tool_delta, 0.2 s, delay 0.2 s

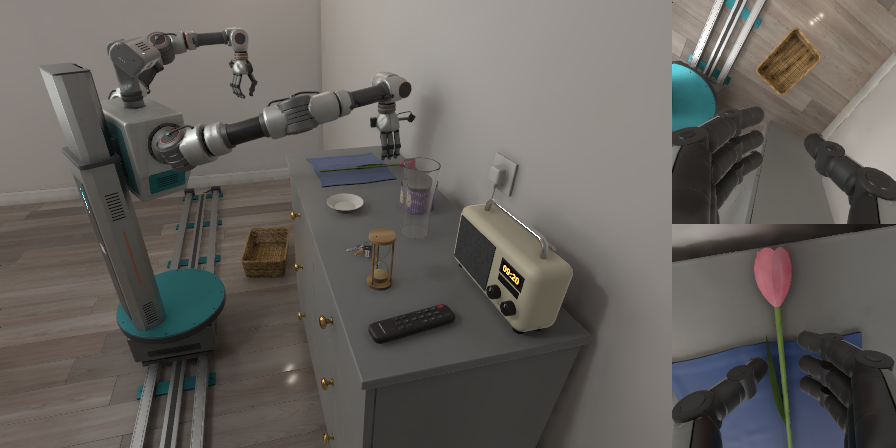R 182 491 1325, 8 100 2, 16 0 -99, 26, tips 0 -23 144, 23 20 146, 0 20 146, -23 21 146. L -419 402 1868, 0 100 0, 74 0 68, 35, tips 0 27 145, 23 -26 146, 0 -26 146, -23 -26 146. Base. Camera 1375, 0 51 86, 100 0 0

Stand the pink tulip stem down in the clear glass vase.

R513498512500500500501t500500500i500500500m500500500r500500500 L500500500500500500501t500500500i500500500m500500500r500500500 B500500500
